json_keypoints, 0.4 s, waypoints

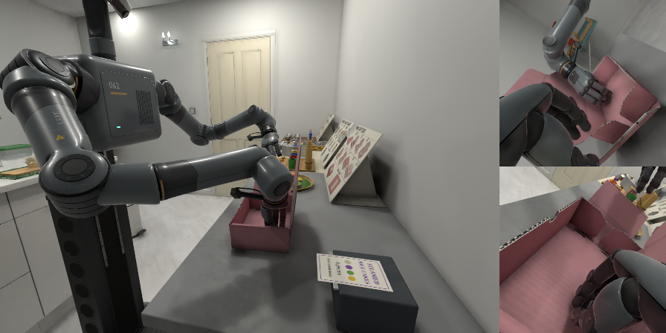R 555 -42 18, 0 1 -100, -4 100 1, 0, tips 17 41 122, 24 54 123, 6 56 124, -14 58 121. L 532 222 145, 35 -24 -91, -4 96 -26, 29, tips 17 -24 123, 26 -70 124, 6 -69 124, -13 -40 66. Base. Camera 638 -622 362, -23 94 -25, 97 23 -2
{"right": {"points": [554.9, -42.8, 137.8, 555.3, -52.1, 17.8, 554.5, -32.1, 17.9], "thumb": [17.1, 40.7, 121.8], "index": [24.1, 54.0, 123.4], "middle": [5.6, 56.2, 123.7], "ring": [-13.6, 58.3, 121.2]}, "left": {"points": [489.4, 250.1, 253.4, 530.9, 245.3, 138.3, 532.6, 198.3, 151.2], "thumb": [16.8, -24.3, 123.3], "index": [25.6, -69.6, 124.3], "middle": [5.6, -69.5, 124.1], "ring": [-13.1, -40.5, 66.4]}, "base": [0.0, 0.0, 0.000]}

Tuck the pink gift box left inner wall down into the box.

{"right": {"points": [554.8, -43.9, 127.8, 555.3, -58.6, 7.8, 554.1, -28.9, 7.9], "thumb": [17.1, 32.5, 124.0], "index": [24.2, 59.4, 125.4], "middle": [5.6, 58.3, 124.5], "ring": [-14.0, 58.9, 121.2]}, "left": {"points": [488.6, 327.2, 200.4, 539.3, 302.3, 90.7, 541.3, 251.7, 118.3], "thumb": [16.8, -19.4, 123.2], "index": [25.7, -74.1, 124.3], "middle": [5.6, -73.9, 124.1], "ring": [-13.3, -40.6, 66.1]}}
